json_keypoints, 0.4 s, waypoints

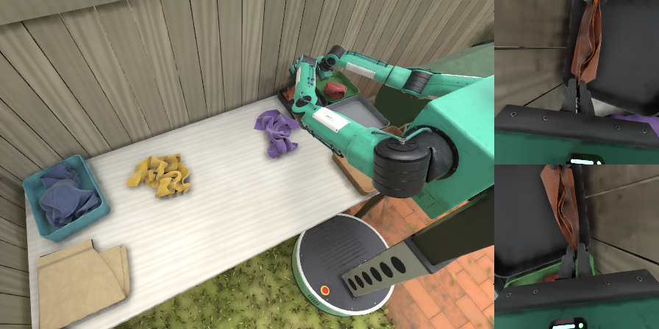R 818 -131 122, 42 9 -90, 91 0 42, 4. L 820 -10 120, 42 -9 -90, -91 0 -42, 3. Base. Camera -49 704 1067, 47 -25 -85, -44 -90 2
{"right": {"points": [767.8, -141.7, 230.1, 807.2, -130.8, 116.6, 829.4, -130.8, 126.9]}, "left": {"points": [769.2, -0.2, 228.7, 809.2, -10.4, 115.4, 830.3, -10.5, 125.3]}, "base": [0.0, 0.0, 0.000]}

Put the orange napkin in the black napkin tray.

{"right": {"points": [723.5, -141.8, 180.6, 760.4, -131.4, 66.2, 781.6, -131.4, 75.4]}, "left": {"points": [723.9, -0.3, 180.4, 760.8, -10.8, 66.1, 781.7, -10.9, 75.2]}, "base": [-0.1, 0.1, 0.000]}
